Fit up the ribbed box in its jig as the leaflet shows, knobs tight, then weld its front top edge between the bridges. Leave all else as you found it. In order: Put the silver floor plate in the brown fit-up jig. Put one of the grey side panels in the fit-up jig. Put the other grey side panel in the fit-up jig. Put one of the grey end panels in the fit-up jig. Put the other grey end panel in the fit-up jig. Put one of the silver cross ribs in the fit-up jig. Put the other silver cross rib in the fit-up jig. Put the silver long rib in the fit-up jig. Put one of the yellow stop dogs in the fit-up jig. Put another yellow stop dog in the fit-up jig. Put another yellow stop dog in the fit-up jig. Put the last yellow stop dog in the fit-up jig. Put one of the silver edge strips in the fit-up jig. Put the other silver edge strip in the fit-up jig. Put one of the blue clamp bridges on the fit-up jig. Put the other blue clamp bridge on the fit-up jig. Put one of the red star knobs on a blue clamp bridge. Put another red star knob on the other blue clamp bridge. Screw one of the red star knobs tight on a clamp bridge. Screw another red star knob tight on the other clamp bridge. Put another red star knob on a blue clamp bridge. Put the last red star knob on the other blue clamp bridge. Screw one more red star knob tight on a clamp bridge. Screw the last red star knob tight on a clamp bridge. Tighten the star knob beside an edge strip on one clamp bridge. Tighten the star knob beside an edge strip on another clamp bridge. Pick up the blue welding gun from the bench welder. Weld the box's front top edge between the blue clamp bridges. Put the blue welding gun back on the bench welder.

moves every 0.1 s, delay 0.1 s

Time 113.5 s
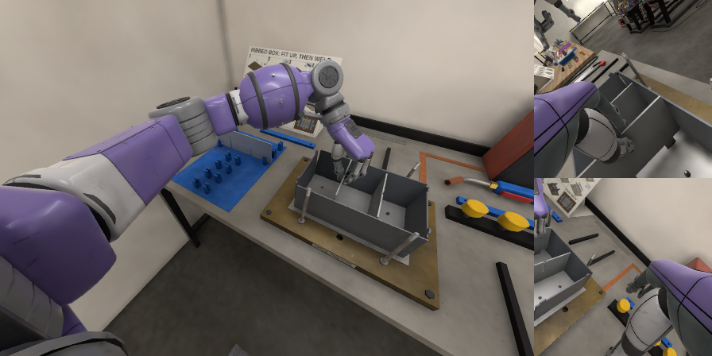C545 R602547280500600500524500597071t515488623i516605624m506544574r490540566e614535193 L546581329507600494432509572000t517459623i521446625m505450625r488453621e461545326

L501501500
L500501499
L499502500
L499503500
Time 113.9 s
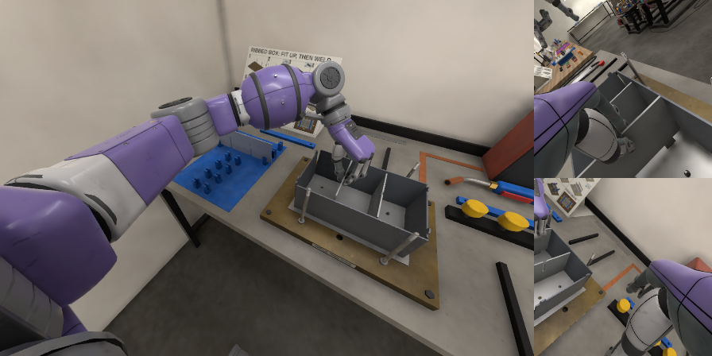C545 R602547280500600500524500597071t515488623i516605624m506544574r490540566e614535193 L546582328506600494432509573000t517459623i521446625m505450625r488453621e462545326

L500505500
L500507500
L500509501
L500510501
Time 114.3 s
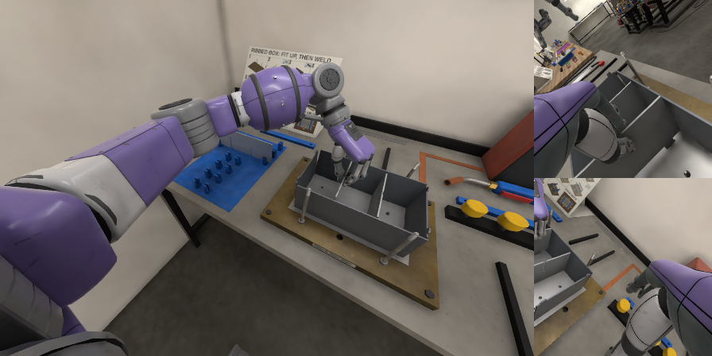C545 R602547280500600500524500597071t515488623i516605624m506544574r490540566e614535193 L546582329507600494432509573000t517459623i521446625m505450625r488453621e462546326

L499511501t495469483i498521489r501504498
hold
Lt504467482i498520490r500503498
hold
hold
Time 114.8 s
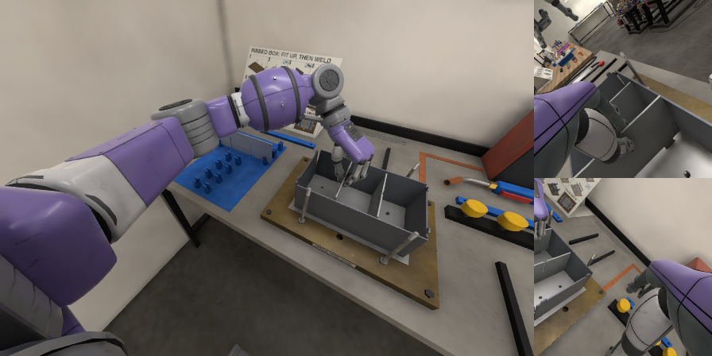C545 R602547280500600500524500597071t515488623i516605624m506544574r490540566e614535193 L547582329507600494432509573000t517458623i522446625m505450625r488453621e462546326

L500505501
L500499501
L501490500
L500484500
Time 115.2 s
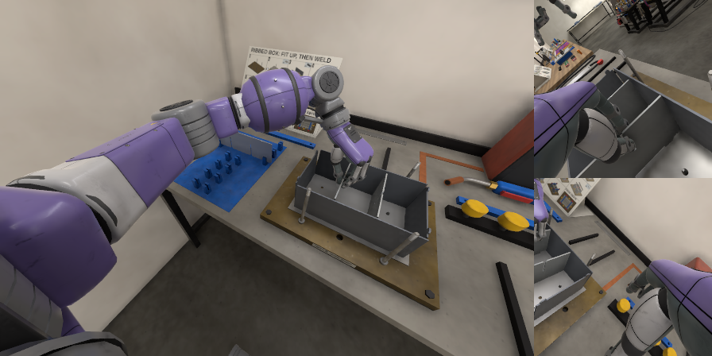C545 R602547279500600500525500597071t515488623i516605624m506544574r490540566e614535192 L546583328506600494432509573000t518458623i522446625m505450625r487453620e462546325

L499490499
L500495500
hold
hold
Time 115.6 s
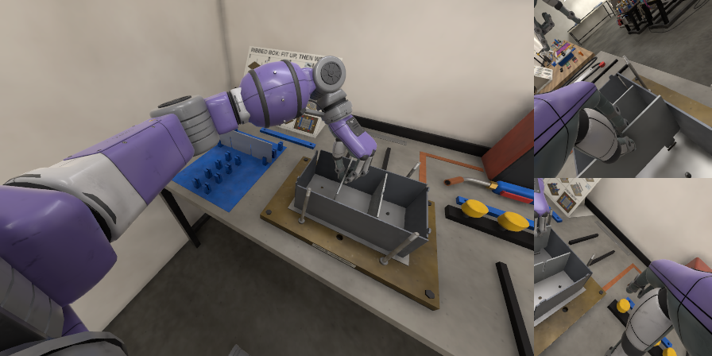C545 R602547280500600500524500597071t515488623i516605624m506544574r490540566e614535193 L546579328506600494432509573000t518458623i522446625m505450625r487453620e462545326

hold
L500500501499500500500
L500501502498500500500
L500502502
L500502500
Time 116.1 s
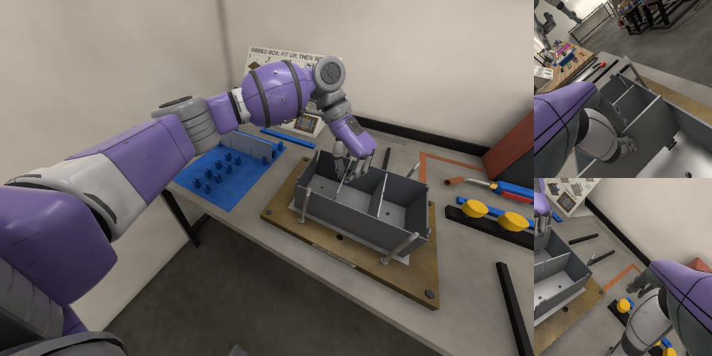C545 R602547280500600500524500597071t515488623i516605624m506544574r490540566e614535193 L546580329506600492432510573000t518458623i522446625m505450625r487453620e463545326

hold
hold
hold
L499501500
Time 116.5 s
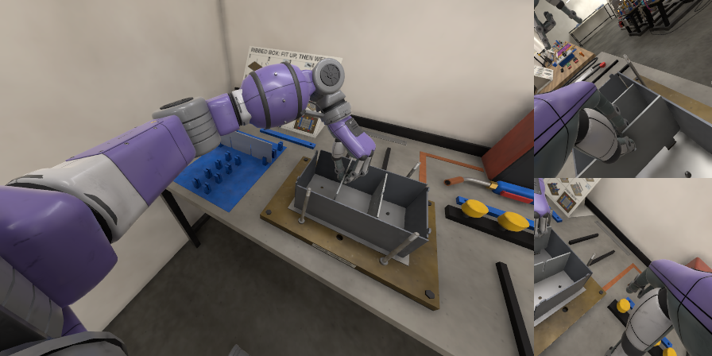C545 R602547280500600500524500597071t515488623i516605624m506544574r490540566e614535193 L546580329506599492432510573000t518458623i522446625m505450625r487453620e463545326

L499502500499500499500
L500503500
L500503500
L500503500
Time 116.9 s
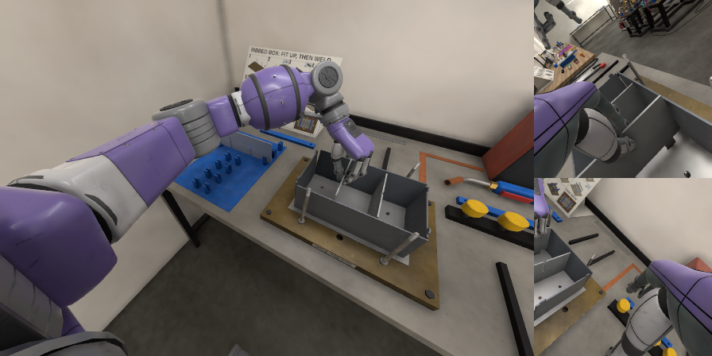C545 R602547280500600500524500597071t515488623i516605624m506544574r490540566e614535193 L546581329507599491432511573000t518458623i522446625m505450625r487453620e462546325

L500504500
L500505500
L500506500
L500505500e499498501
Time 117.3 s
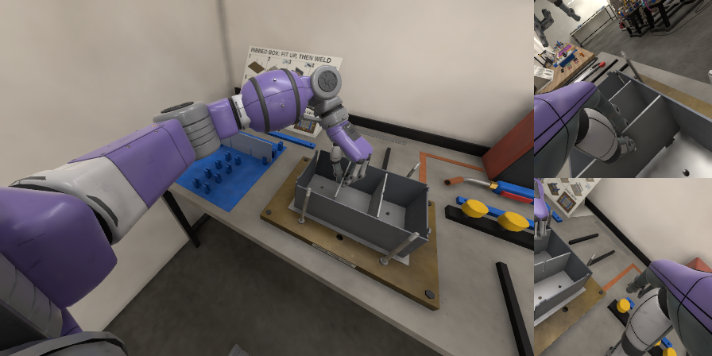C545 R602547280500600500524500597071t515488623i516605624m506544574r490540566e614535193 L546584329507599491432511573000t518458623i522446625m505450625r487453620e462547325

L500503500e499498501
hold
hold
L500501500
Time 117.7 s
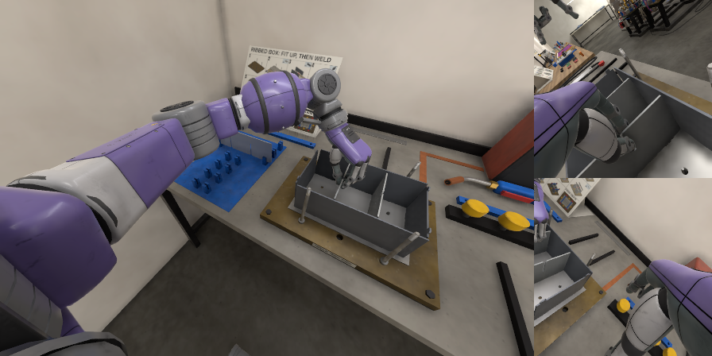C545 R602546279500600500525500597071t515488623i516605624m506544574r490540566e614535193 L546585329507599491432511573000t518458623i522446625m505450625r487453620e462547325

hold
Lt501474487i498516493m500508496r501502500
Lt500491497i499505498m500503499r500501500
Lt500501500i500499500m500499500r500499500
Lt500501500i499499500m500499500r500498499
Lt500501500i500498500m500498500r500497500
Lt500502500i500498500m500498500r500497500
Lt499506500i500495500m500492500r499493500
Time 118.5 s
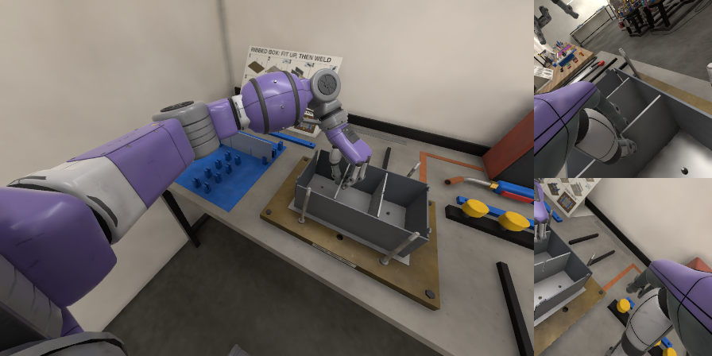C545 R602546279500600500524500597071t515488623i516605624m506544574r490540566e614535193 L546585329507599491432511573000t518461624i522443626m505448625r487452620e462547325

Lt498511500i499491500m500488500r500486501
Lt497509500i499493500m499490500r500488501
Li499497500r501490501
hold
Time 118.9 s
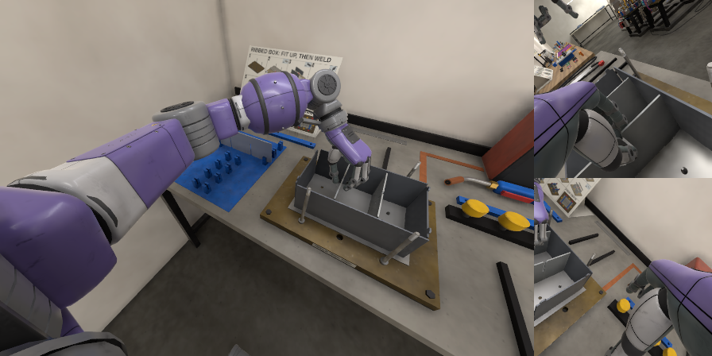C545 R602546279500600500524500597071t515488623i516605624m506544574r490540566e614535193 L546585329507599491432511573019t517470624i522435625m505437625r487439621e462547325

hold
Lr500499500
hold
L500498500
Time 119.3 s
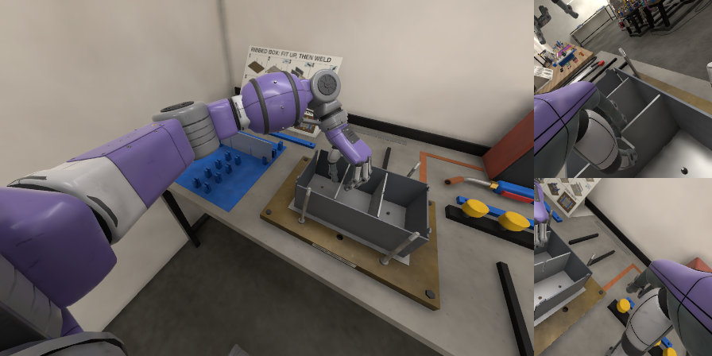C545 R602546279500600500524500597071t515488623i516605624m506544574r490540566e614535193 L546585329507599491432511573021t515472624i521435625m504435625r488435621e462547325

L500493500
L500487500
L499481500
L499476500500499500500
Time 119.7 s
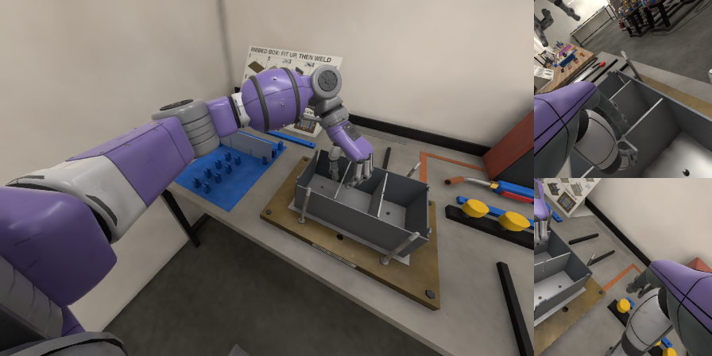C545 R602546279500600500524500597071t515488623i516605624m506544574r490540566e614535193 L546582329507599491432511573021t515472624i521435625m504435625r488435621e462546326

L500465501501493500500
L498458502501486501500
L492463506500482501500e479480503
L484472512500481500500
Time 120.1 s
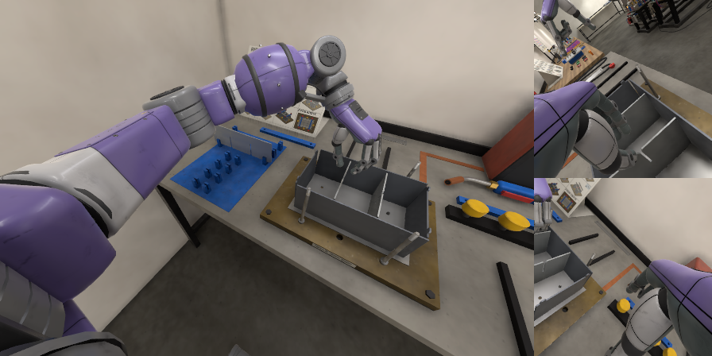C545 R602546279500600500524500597071t515488623i516605624m506544574r490540566e614535193 L546569329507599493426510566021t515472624i521435625m504435625r488435621e460540327

L474487521500481500500
L466496527500481500500
L463502530500481501500
L462503531500481501500e461497494
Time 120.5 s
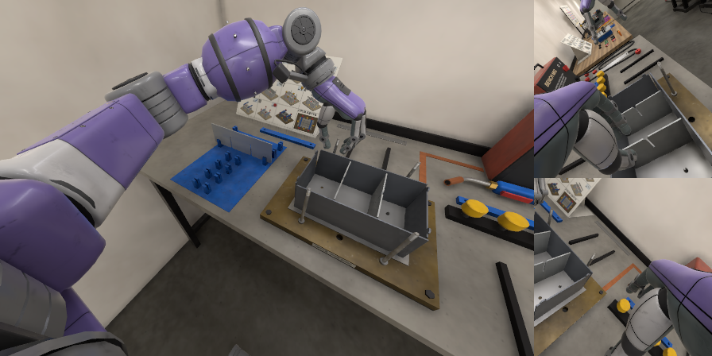C545 R602547280500600500524500597071t515488623i516605624m506544574r490540566e614535193 L536562337508600495410510543021t515472624i521435625m504435625r488435621e446536327

L462504531500481501500
L461503532500480500500
L462503531500481500500
L462503531500481501500
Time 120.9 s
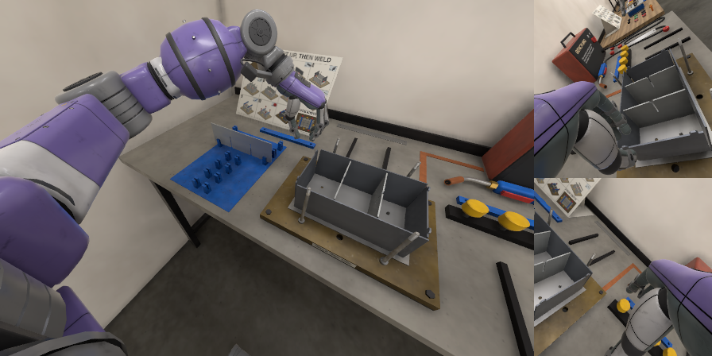C545 R602546279500600500524500597071t515488623i516605624m506544574r490540566e614535193 L521563350509600497402509517021t515472624i521435625m504435625r488435621e431536324

L462503531500481501500
L462503530500481501500
L462503531500481501500e479495490
L463503530500481501500e481495490
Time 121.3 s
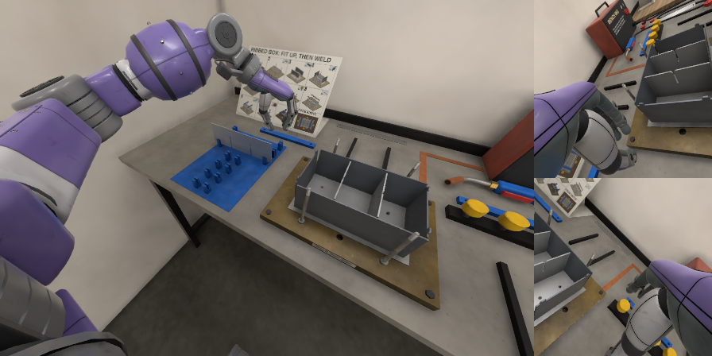C545 R602546279500600500524500597071t515488623i516605624m506544574r490540566e614535193 L505564363508600500401508489021t515472624i521435625m504435625r488435621e420536320

L463503531501481501500e483495491
L462503531500481501500
L462502531500481501500
L464504530500481501500
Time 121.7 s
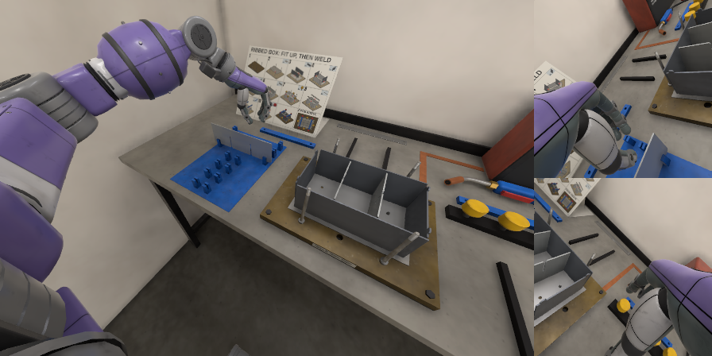C545 R602546279500600500524500597071t515488623i516605624m506544574r490540566e614535193 L489565376507600501407507463021t515472624i521435625m504435625r488435621e413534316

L470512524501481501500
L476522519500480501500
L487534510500481501500
L496541504500483501500
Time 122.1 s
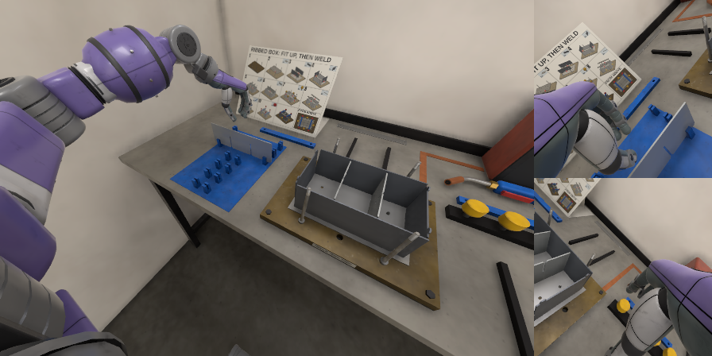C545 R602546279500600500524500597071t515488623i516605624m506544574r490540566e614535193 L476570386505600503421506439021t515472624i521436625m504435625r488435621e410534314

L500538500501489500500
L501529499501495500500
L500521499
L500514500
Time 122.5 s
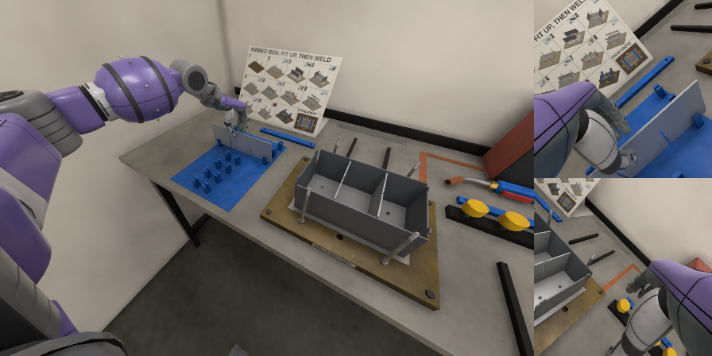C545 R602546279500600500524500597071t515488623i516605624m506544574r490540566e614535193 L475585387504600504433506426021t515472624i521436625m504435625r488435621e408538312

L500509500
hold
hold
hold
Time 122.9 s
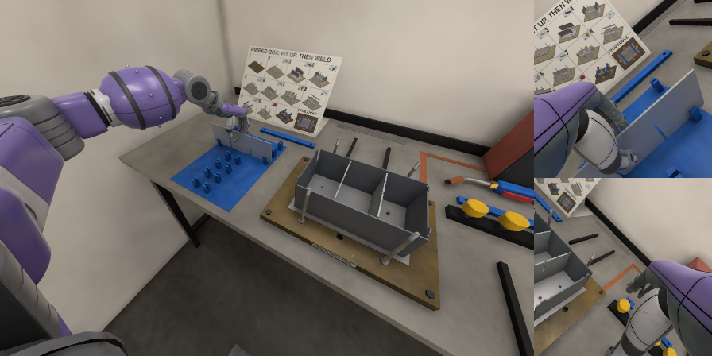C545 R602546279500600500524500597071t515488623i516605624m506544574r490540566e614535193 L475589387504600504433506426021t515472624i521436625m504435625r488435621e408539312

Lt500496500i500505500m500505500r500505500
hold
Li500506500r500505500
Lt500497501i500506500m500505500r500505500
Li500506500m500505500r500505500
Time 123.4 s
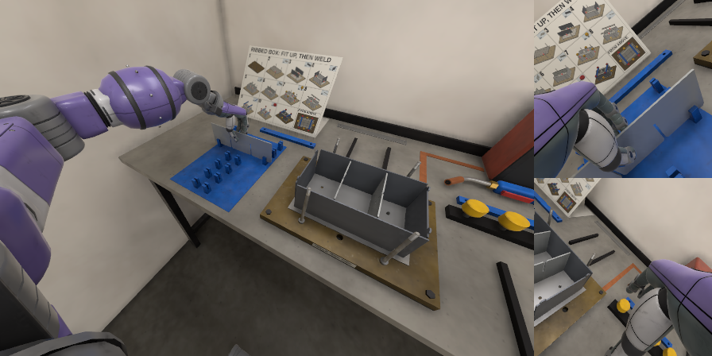C545 R602546279500600500524500597071t515488623i516605624m506544574r490540566e614535193 L475589387504600504433506426012t515468624i521441626m504440625r488440621e408539312

Lt500496500i500506500m500505500r500505500
Lt500494500i500506500m500505500r500505500
Lt500494500i500501499m500505500r500505500
Lt500495500
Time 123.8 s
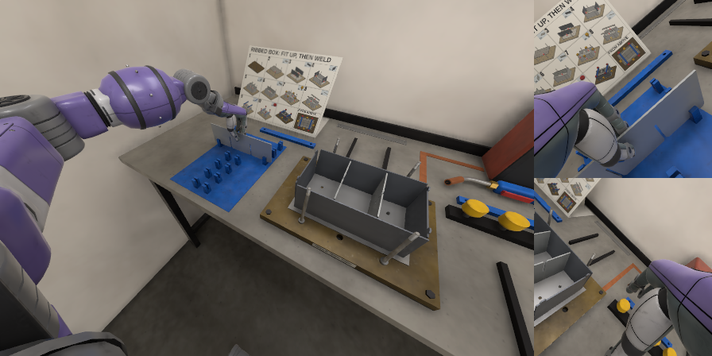C545 R602546279500600500524500597071t515488623i516605624m506544574r490540566e614535193 L475589387504600504433506426002t515463625i521446627m504447625r488446622e408539312

Lt500493497i499508497m500501499r500506500
Lt502480491i498517494m500504497
Lt504468483i498524490m501508495
Lt504465481i498525488m501509495
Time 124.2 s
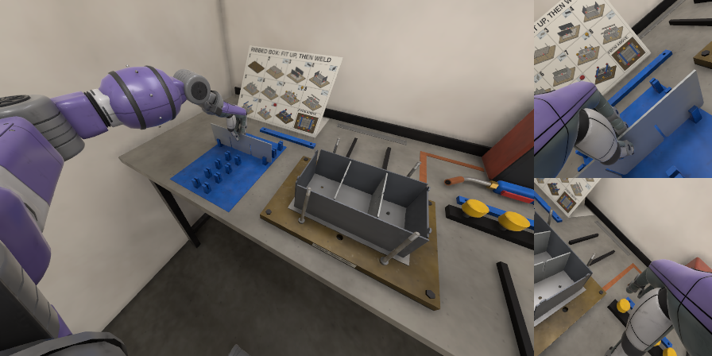C545 R602546279500600500524500597071t515488623i516605624m506544574r490540566e614535193 L475589387504600504433506426000t516461624i520447626m504449624r488452622e408539312

Li499525488r501506497
L500496500
L500491500
L500482500
